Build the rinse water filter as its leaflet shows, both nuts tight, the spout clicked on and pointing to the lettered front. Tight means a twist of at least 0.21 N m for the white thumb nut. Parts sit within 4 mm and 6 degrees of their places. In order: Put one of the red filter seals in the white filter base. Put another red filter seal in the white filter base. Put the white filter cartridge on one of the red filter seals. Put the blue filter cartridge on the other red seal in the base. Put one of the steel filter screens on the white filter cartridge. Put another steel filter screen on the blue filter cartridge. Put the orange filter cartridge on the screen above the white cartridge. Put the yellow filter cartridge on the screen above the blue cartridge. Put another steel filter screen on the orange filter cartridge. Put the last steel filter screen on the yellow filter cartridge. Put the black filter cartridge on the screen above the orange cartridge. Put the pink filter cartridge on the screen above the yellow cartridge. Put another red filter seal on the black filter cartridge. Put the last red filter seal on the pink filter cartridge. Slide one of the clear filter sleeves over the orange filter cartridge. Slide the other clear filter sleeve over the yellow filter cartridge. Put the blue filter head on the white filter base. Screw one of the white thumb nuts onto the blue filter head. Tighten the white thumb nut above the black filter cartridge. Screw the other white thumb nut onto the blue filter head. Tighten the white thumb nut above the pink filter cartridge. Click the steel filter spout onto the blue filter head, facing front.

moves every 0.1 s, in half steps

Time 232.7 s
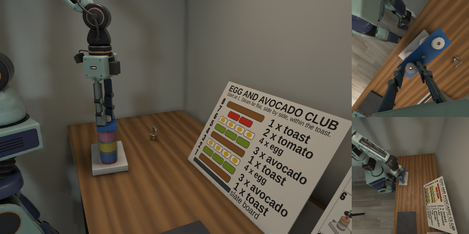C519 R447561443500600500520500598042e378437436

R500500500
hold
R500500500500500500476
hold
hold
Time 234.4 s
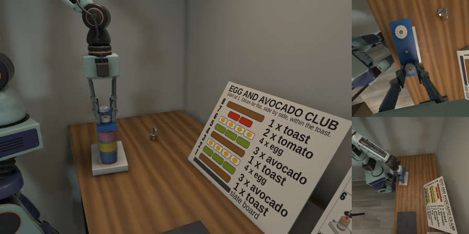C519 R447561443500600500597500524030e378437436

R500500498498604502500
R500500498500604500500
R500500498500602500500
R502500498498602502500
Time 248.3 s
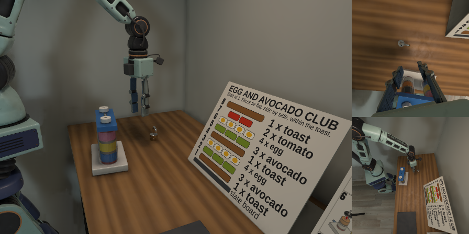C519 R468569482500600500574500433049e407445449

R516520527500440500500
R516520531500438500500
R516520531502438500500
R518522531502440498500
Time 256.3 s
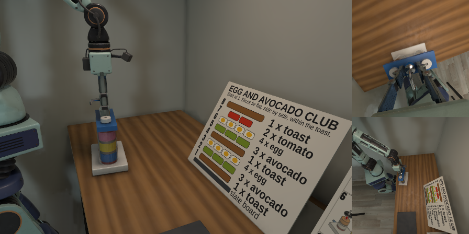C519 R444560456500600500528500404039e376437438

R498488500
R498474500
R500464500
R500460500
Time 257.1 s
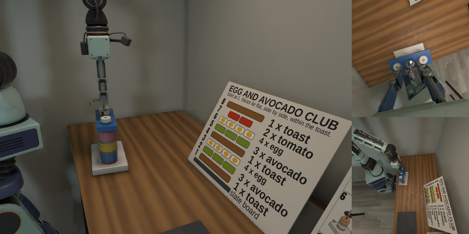C519 R444549456501600500528500404039e368437436

hold
hold
hold
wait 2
Re505500490
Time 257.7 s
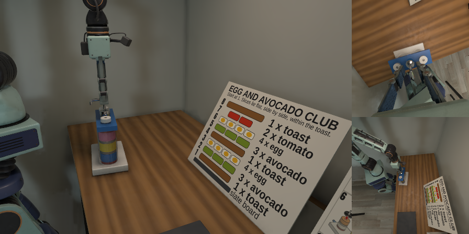C519 R444549455500600500527500404039e368437436

hold
Re505502488
hold
Re505502488
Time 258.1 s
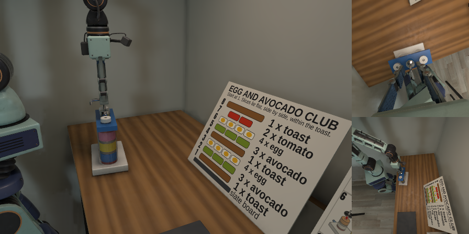C519 R444549455500600500527500404039e369437434

R500500500
Re505500488
hold
R500498500500498500540e503502486
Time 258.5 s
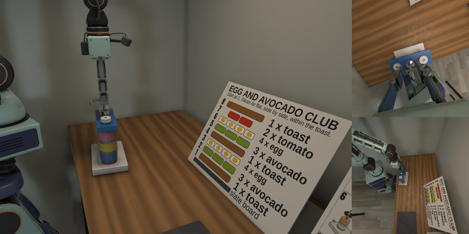C519 R444549456500600500528500404039e370437431

R500480500500500500540e497502482
R500460500500500502540e487502481
R500442500500500500540
R500434500498500500537
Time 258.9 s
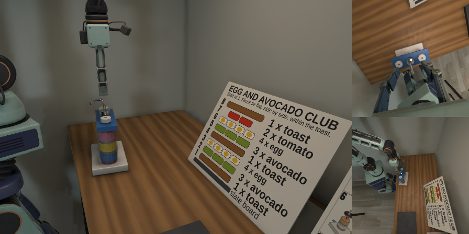C519 R444541456500600500528500404073e367438427

R500442500
R500460500500500502500
R500480500
R500494500
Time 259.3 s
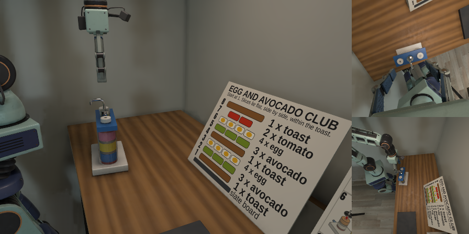C519 R443532455500600500528500404096e365438424

hold
hold
hold
hold
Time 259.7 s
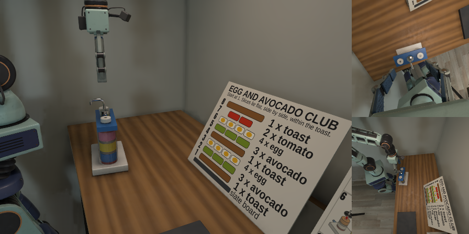C519 R444532456500600500528500404096e365438424

hold
hold
hold
hold
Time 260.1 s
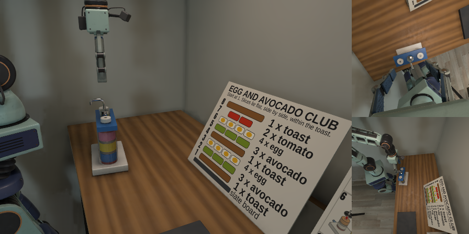C519 R444532456500600500528500404096e365438424

done
